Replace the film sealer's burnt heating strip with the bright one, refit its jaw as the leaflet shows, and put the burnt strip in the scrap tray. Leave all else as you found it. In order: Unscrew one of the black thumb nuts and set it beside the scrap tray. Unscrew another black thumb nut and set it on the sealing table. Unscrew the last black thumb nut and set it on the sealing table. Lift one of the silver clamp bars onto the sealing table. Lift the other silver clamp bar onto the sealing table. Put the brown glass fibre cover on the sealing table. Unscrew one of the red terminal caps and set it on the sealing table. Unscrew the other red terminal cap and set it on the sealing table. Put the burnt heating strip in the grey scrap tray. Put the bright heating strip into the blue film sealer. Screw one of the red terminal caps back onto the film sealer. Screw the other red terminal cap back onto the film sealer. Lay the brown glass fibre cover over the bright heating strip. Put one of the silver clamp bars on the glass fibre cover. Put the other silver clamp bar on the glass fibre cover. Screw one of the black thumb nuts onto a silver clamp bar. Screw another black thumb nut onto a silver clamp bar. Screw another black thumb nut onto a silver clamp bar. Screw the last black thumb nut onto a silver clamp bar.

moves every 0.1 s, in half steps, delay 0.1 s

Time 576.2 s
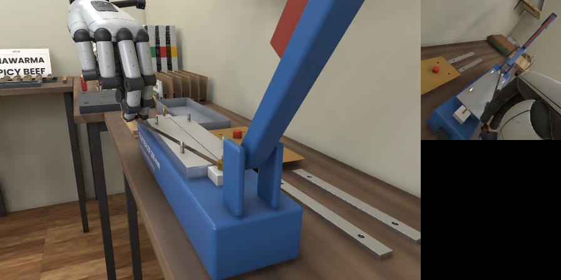C517 R468520384503598483558484420012t521550677i534583678m509583678r486557594l470556584e373458334

R493502495500498500500
R494498497500498500500
hold
hold
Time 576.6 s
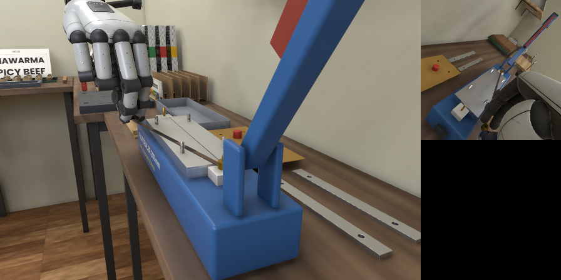C517 R466520383503598483559485421011t521550677i533583678m509583678r486557594l470556584e372458333

hold
R500500498
R502502500
hold
R502500500
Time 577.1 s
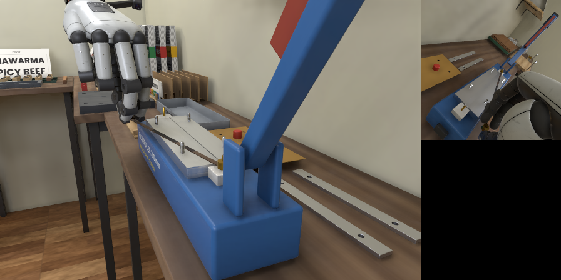C517 R467521384503598483559485421011t521550677i533583678m509583678r486557594l470556584e372458333

R502500500
R502502500500502500500
hold
R500502498
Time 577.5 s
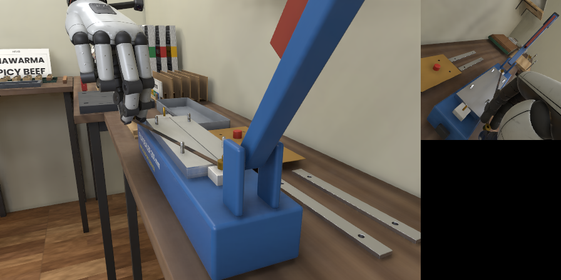C517 R467521384502598483559485420011t521550677i533583678m509583678r486557594l470556584e372458334

hold
R498502498
hold
hold
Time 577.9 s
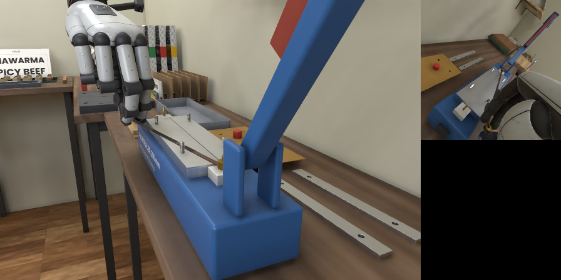C517 R467521384502598483559485420011t521550677i533583678m509583678r486557594l470556584e373458334

hold
Rt500505500i500495500m500495500
hold
Rt500505500i500495500m500495500
Rt500502499i500499499m500499499
Rt501508497i499497498m500497498r500500498l501500498
